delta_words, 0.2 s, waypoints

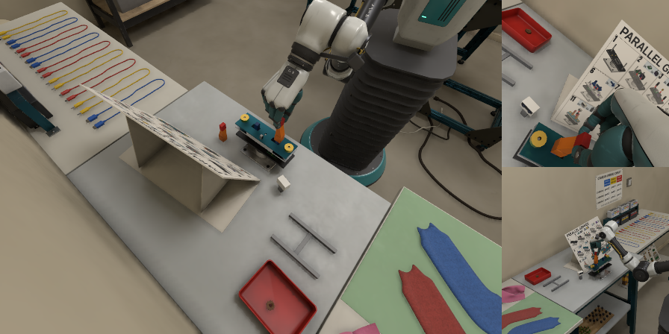R 86 447 390, -1 100 -1, -67 -1 -74, 5, tips 15 32 124, 16 59 125, 7 45 63, -10 43 56, -22 42 51. Base. Camera 630, 2 87 50, 100 -2 0

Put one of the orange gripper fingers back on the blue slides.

R down 6 near 1 tipaway 1 ccw 1 tipright 1 close 5t501514495i502487495m500500500r500500500l501499501 B500500500
